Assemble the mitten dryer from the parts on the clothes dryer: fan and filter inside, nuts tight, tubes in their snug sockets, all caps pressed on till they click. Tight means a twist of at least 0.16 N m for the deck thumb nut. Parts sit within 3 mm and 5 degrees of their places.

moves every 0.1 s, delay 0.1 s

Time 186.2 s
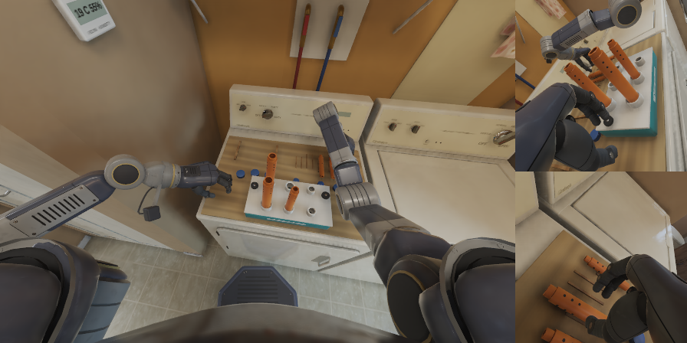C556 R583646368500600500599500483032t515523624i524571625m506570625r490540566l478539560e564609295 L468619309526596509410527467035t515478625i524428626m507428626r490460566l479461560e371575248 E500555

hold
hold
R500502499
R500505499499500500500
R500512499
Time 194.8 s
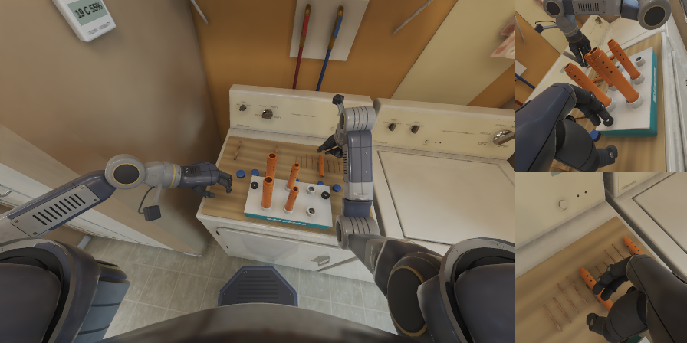C556 R564631362466592518593530521025t515527624i523567625m506567625r490540566l479539560e563619285 L468619309526596509410527467035t515478625i524428626m507428626r490460566l479461560e371575248 E500555

R512532517486520481500
R510532514488517484500
R508526509491512488500
R505515505495507493500
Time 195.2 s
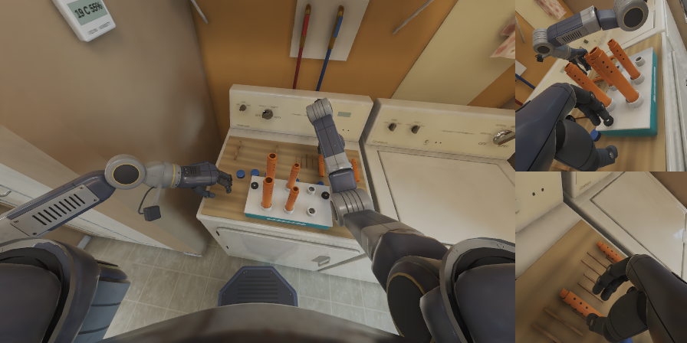C556 R570644369495600503599505489025t515527624i523567625m506567625r490540566l479539560e558610296 L468619309526596509410527467035t515478625i524428626m507428626r490460566l479461560e371575248 E500555

R503507501498504497500
R501502499499501499500
hold
hold
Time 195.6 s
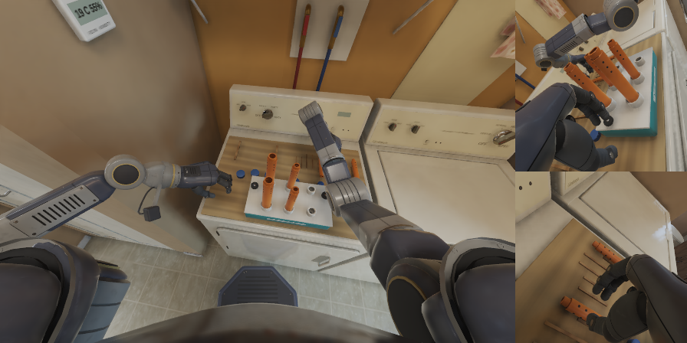C556 R571647370500600500599500484025t515527624i523567625m506567625r490540566l479539560e557608298 L468619309526596509410527467035t515478625i524428626m507428626r490460566l479461560e371575248 E500555

hold
R500502499
R500505499
R500512498501500501500
R501518498
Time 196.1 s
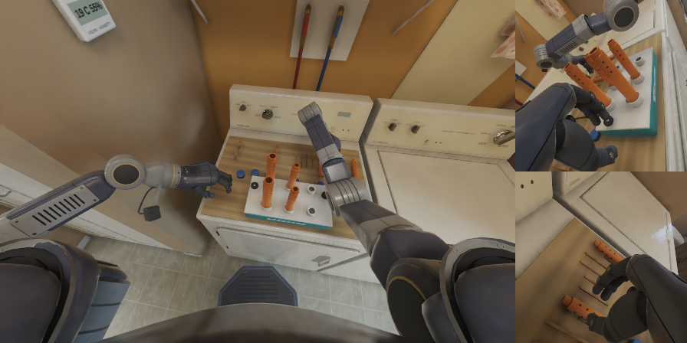C556 R571649371500600500599500484025t515527624i523567625m506567625r490540566l479539560e557609297 L468619309526596509410527467035t515478625i524428626m507428626r490460566l479461560e371575248 E500555

R501520498
R500518499
R500512499
R501505499t500505500i500497500m500496500
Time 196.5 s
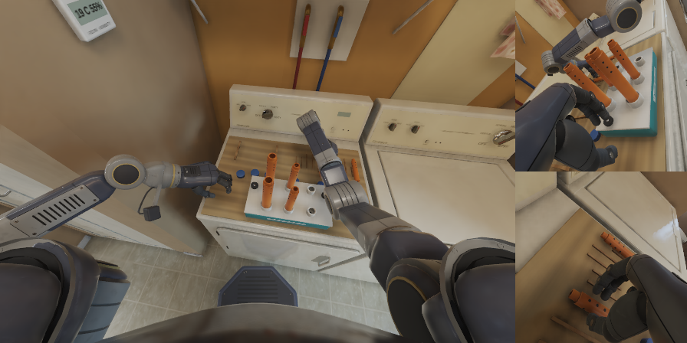C556 R571658370499600500599501484025t515527624i523567625m506567625r490540566l479539560e556610296 L468619309526596509410527467035t515478625i524428626m507428626r490460566l479461560e371575248 E500555

Rt500506500i500491500m500495500
R501501498i500496500m500495500
Rt500505500i500496500m500495500
R500500499t501506498i500499499m500498499
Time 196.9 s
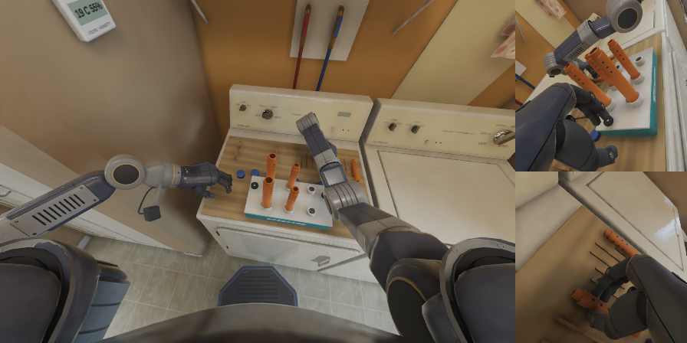C556 R571659370499600501599501484017t515531625i524562625m506562626r490540566l479539560e556610296 L468619309526596509410527467035t515478625i524428626m507428626r490460566l479461560e371575248 E500555

Rt501514495i499494498m500494497r500500497l500500498
R500500499t502522491i498490496m499489494l501500497
R501495499t502522491i498488496m499488494r500500497
R501488498t502521492r500500497l501501497
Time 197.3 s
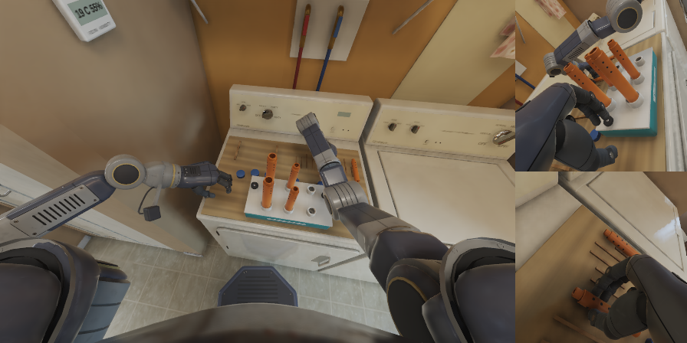C556 R571658370499600500599501484013t515534624i523562625m506562625r490540563l479539557e556610296 L468619309526596509410527467035t515478625i524428626m507428626r490460566l479461560e371575248 E500555

R499475493503496503500r500500497
R497464487506492507500r500500497l500500498e515515484
R496461480508488510500r500500497l500500498
R495462476510485513500
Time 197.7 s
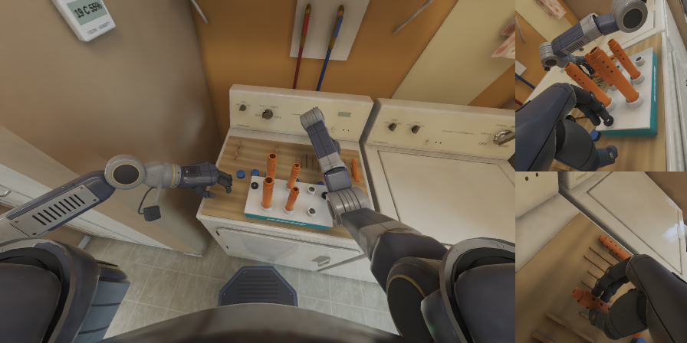C556 R570646367492599506599508492013t515533624i523562625m506562625r490540560l479540555e561616289 L468619309526596509410527467035t515478625i524428626m507428626r490460566l479461560e371575248 E500555

R495463473511484514500r500501498l500501498
R494459470513481517500
R492457466516477520500
R491467464517475521500r500501498l500501499
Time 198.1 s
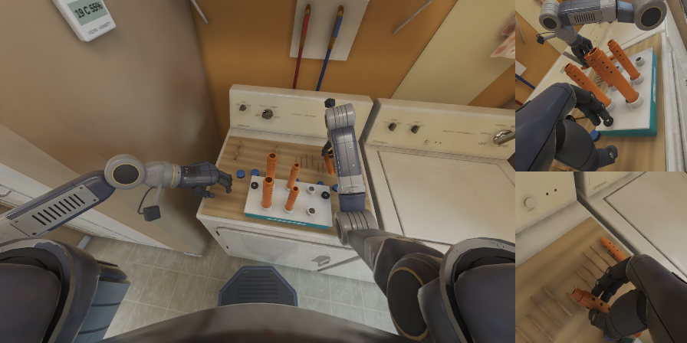C556 R565629356466592519593530523013t515533624i523562625m506562625r490541558l479541552e565624277 L468619309526596509410527467035t515478625i524428626m507428626r490460566l479461560e371575248 E500555

R491481463517475522500
R491492464517475522500
R490499465517475522500r499502499l500500499
R490503466517476522500
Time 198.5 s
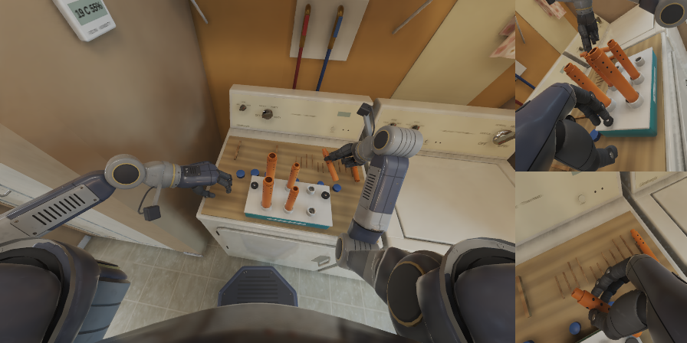C556 R560621340431570521564544563013t515533624i523561625m506562625r490542556l478542551e561632260 L468619309526596509410527467035t515478625i524428626m507428626r490460566l479461560e371575248 E500555

R490503467517476522500
R490503467517476521500
R489503467517476522500
R488503467517475522500
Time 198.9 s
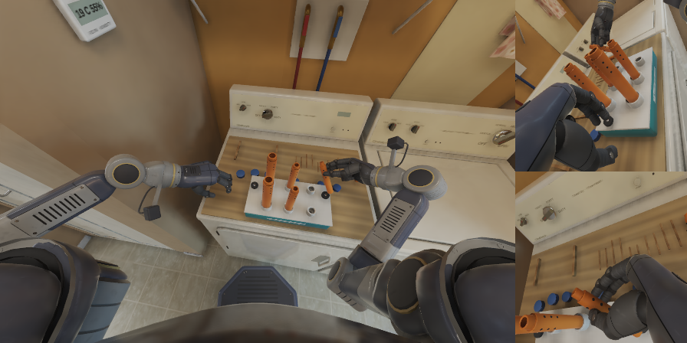C556 R554621325409540505522537590013t515533624i523561625m506562625r490543555l478542551e555635247 L468619309526596509410527467035t515478625i524428626m507428626r490460566l479461560e371575249 E500555

R489502469517476521500
R491502474514481517500
R493502479511485514500
R493501482510486512500e503500495
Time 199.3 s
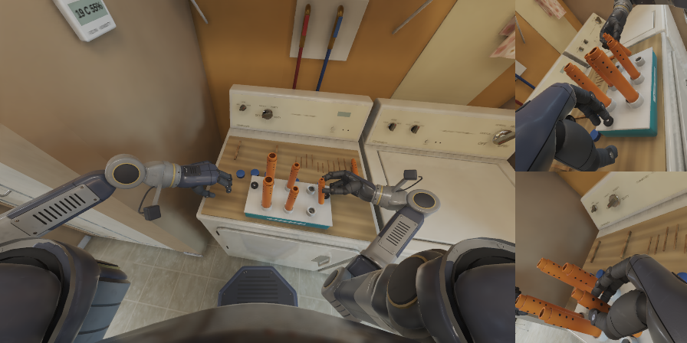C556 R549621312403514481483516597013t515533624i523561625m506562625r490543556l478542551e552636244 L468619309526596509410527467035t515478625i524428626m507428626r490460566l479461560e371575249 E500555

R493501485508488510500e508500492
R495501487506491508500e510500491
R497500491504494506500e507500493
R499500495
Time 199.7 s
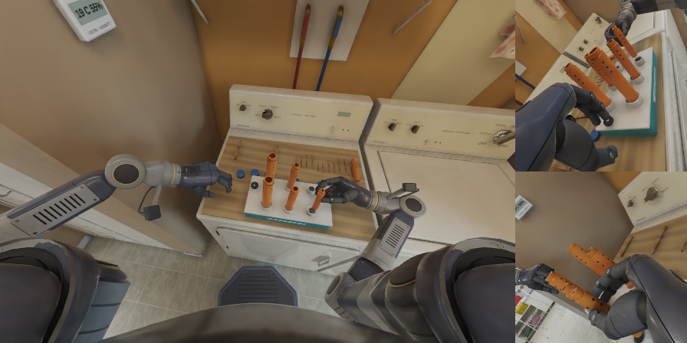C556 R546621305406504466466501594013t515533624i523561625m506562625r490543556l478542551e555636241 L468619309526596509410527467035t515478625i524428626m507428626r490460566l479461560e371575249 E500555

hold
hold
hold
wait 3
R501500500499500501500
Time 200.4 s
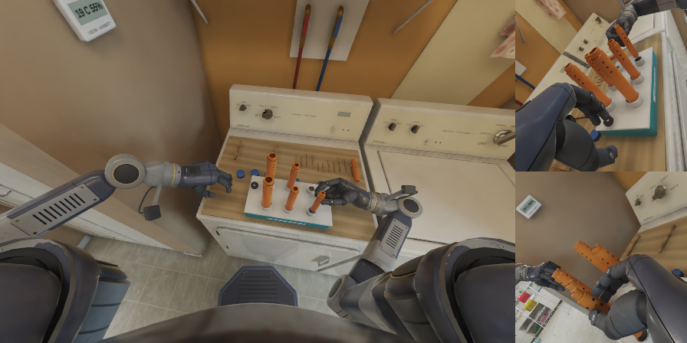C556 R546621305406503465465500594013t515533624i523561625m506562625r490543556l478542551e555636241 L468619309526596509410527467035t515478625i524428626m507428626r490460566l479461560e371575249 E500555

R501500500499500503500
R500500499499500505500
R500501499498500505500
R500503499498500504500
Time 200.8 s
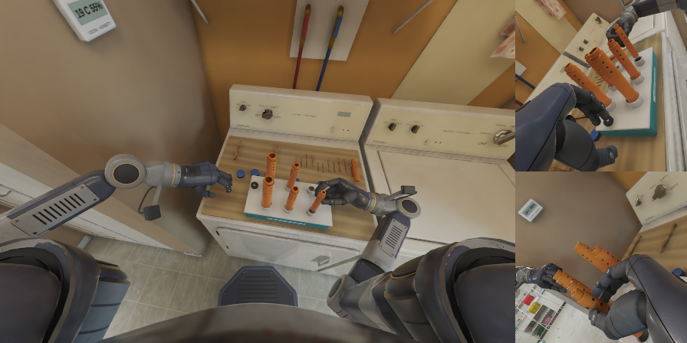C556 R546621305406497465465500594013t515533624i523561625m506562625r490543556l478542551e555636240 L468619309526596509410527467035t515478625i524428626m507428626r490460566l479461560e371575249 E500555

R500505499
R500506499500500501500
R500506499
R501505499
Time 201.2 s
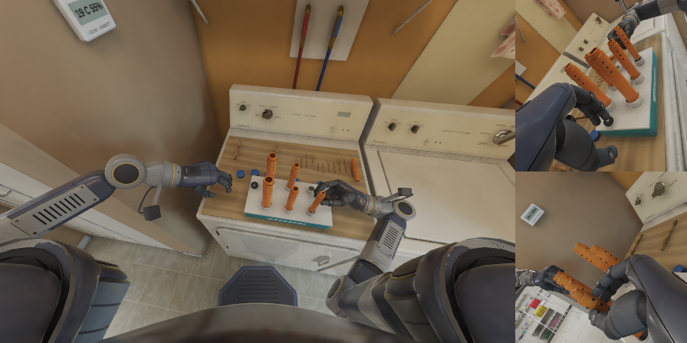C556 R546623305406494465465500594013t515533624i523561625m506562625r490543556l478542551e554636240 L468619309526596509410527467035t515478625i524428626m507428626r490460566l479461560e371575249 E500555

R501505499
R500505499
R500505498
R500505499
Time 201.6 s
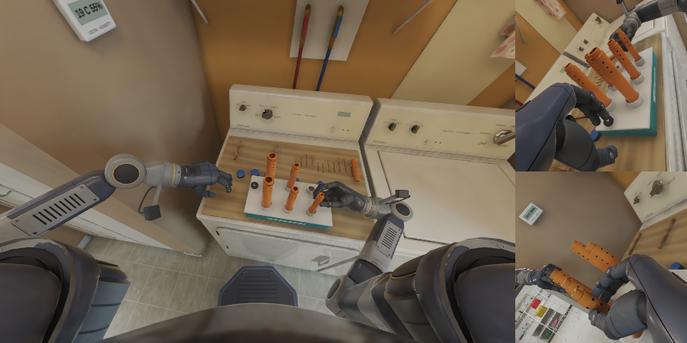C556 R546626305406494465465500594013t515533624i523561625m506562625r490543556l478542551e554636240 L468619309526596509410527467035t515478625i524428626m507428626r490460566l479461560e371575249 E500555

R501505499
R501505499
R500505499
R500504499
